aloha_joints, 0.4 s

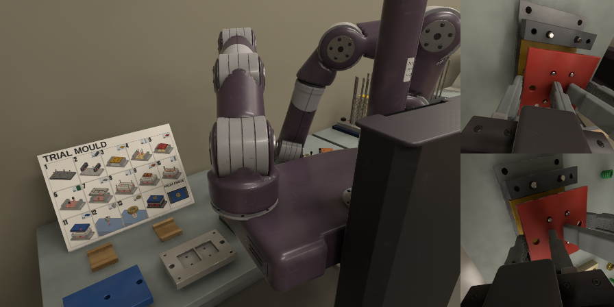R joints -47 -10 96 80 -104 15 51, 305 -3 92, 38 6 -92, 91 14 39, 37. L joints -24 55 10 93 14 36 -70, 387 8 92, -27 -4 -96, -95 -15 27, 46. Torso joints 854. Base. Camera -378 393 644, 83 -34 -44, -40 -91 -5
[-0.421, 0.954, 0.174, 1.631, 0.248, 0.627, -1.216, 0.49, -0.827, -0.182, 1.672, 1.397, -1.817, 0.253, 0.889, 0.39, 0.854, 0.000, 0.000, 0.000]

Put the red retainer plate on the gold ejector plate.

[-0.421, 0.990, 0.184, 1.609, 0.262, 0.618, -1.230, 0.48, -0.823, -0.120, 1.685, 1.346, -1.945, 0.270, 1.015, 0.38, 0.854, 0.000, 0.000, 0.000]
